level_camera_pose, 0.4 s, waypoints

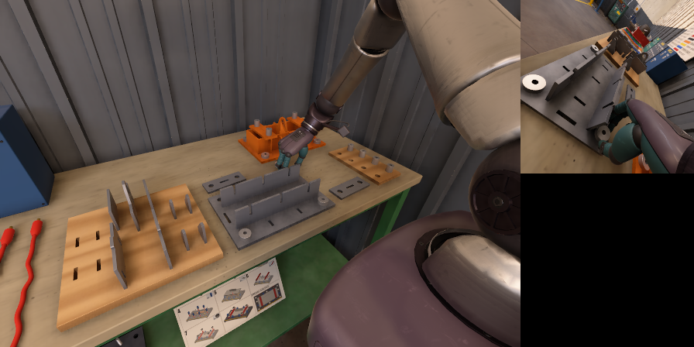R 101 423 640, -6 99 10, -86 0 -50, 21, tips 13 29 124, 23 66 125, 6 63 125, -10 43 55, -22 42 51. Base. Camera 434, 0 56 83, 100 -1 0
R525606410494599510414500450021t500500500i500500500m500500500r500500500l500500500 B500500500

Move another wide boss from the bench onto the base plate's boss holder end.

R525607411500600500414500450006t503511497i499492498m500494497l501499501
